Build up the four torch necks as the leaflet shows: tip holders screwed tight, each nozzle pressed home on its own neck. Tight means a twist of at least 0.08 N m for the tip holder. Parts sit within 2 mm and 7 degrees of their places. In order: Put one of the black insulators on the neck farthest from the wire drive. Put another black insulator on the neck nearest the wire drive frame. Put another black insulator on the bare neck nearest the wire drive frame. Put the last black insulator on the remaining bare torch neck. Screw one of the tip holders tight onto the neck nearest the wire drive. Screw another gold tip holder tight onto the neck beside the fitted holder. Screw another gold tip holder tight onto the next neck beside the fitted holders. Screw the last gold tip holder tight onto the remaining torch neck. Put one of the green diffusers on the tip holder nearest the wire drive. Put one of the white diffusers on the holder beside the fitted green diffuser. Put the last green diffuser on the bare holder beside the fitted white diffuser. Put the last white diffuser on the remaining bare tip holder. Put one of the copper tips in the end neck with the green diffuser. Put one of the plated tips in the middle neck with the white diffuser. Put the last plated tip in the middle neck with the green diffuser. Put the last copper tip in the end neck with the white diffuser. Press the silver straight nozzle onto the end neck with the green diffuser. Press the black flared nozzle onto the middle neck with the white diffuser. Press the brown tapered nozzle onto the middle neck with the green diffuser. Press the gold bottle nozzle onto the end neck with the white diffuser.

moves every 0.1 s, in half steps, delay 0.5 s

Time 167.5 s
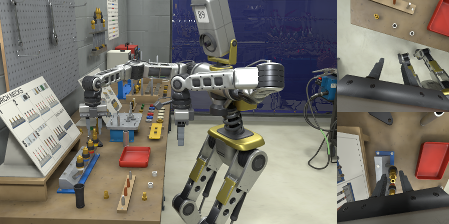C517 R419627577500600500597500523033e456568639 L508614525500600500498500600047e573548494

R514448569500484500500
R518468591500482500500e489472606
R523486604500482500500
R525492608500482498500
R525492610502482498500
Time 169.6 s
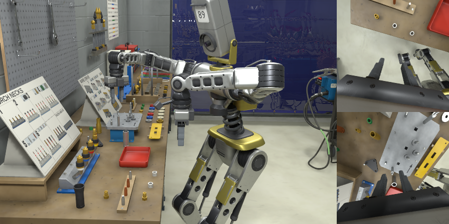C517 R434609643499600500581501559033e468564706 L508614525500600500498500600047e573548494

R500500498500498500500 L502500498 B500500554
B500500563
R500500498 B500500569
B500500574
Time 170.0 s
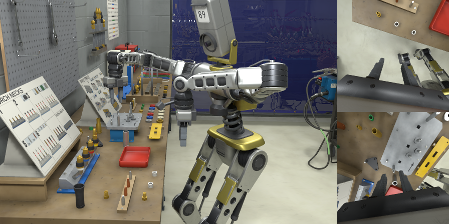C517 R433609637499600500578501562033e463564700 L512614523500600500494500600047e580548495

B500500578
B500500580
L502500500 B500500579
B500500577
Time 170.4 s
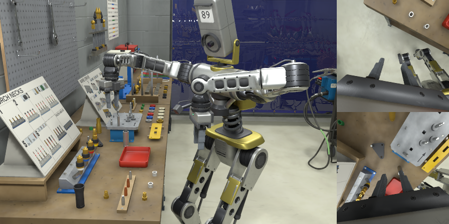C517 R432609614499600500566500575033e449564680 L529614515499600500477500597047e602548500

B500500574
B500500569
L498500500 B500500562
B500500553
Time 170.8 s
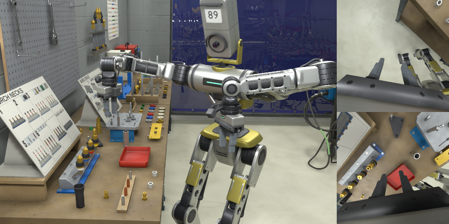C517 R436609584499600500547500588033e438564652 L554614510499600500455500590047e629548512

B500500544
B500500533
R498500502 B500500522
L498500500 B500500510
